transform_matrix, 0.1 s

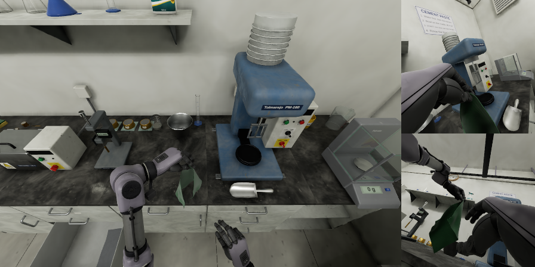R 395 -70 920, 79 57 -22, 26 0 96, 55, tips 15 12 124, 24 81 125, 5 82 125, -11 40 66, -27 38 59. L 554 36 1127, 20 -64 -75, -64 49 -59, 0, tips 12 -47 124, 21 -50 126, 5 -54 127, -12 -43 55, -28 -40 51. Base. Head 0 46. Camera 241 0 1625, 70 0 -72, 0 -100 0
right matrix: -0.548 0.263 0.794 0.395 0.824 0.004 0.567 -0.070 0.146 0.965 -0.219 0.920; gripper: 0.055; thumb: 0.015 0.012 0.124; index: 0.024 0.081 0.125; middle: 0.005 0.082 0.125; ring: -0.011 0.040 0.066; little: -0.027 0.038 0.059
left matrix: -0.739 -0.645 0.197 0.554 -0.597 0.490 -0.635 0.036 0.313 -0.587 -0.747 1.127; gripper: 0.000; thumb: 0.012 -0.047 0.124; index: 0.021 -0.050 0.126; middle: 0.005 -0.054 0.127; ring: -0.012 -0.043 0.055; little: -0.028 -0.040 0.051
base: 0.000 0.000 0.000
head: 0.001 0.799

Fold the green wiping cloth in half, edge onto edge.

right matrix: -0.549 0.263 0.793 0.395 0.823 0.004 0.568 -0.070 0.146 0.965 -0.219 0.920; ring: -0.012 0.040 0.066
left matrix: -0.782 -0.597 0.179 0.581 -0.568 0.563 -0.600 0.024 0.258 -0.571 -0.780 1.127; thumb: 0.022 -0.089 0.097; index: 0.019 -0.025 0.112; middle: 0.005 -0.031 0.111; ring: -0.012 -0.043 0.056; little: -0.027 -0.040 0.051
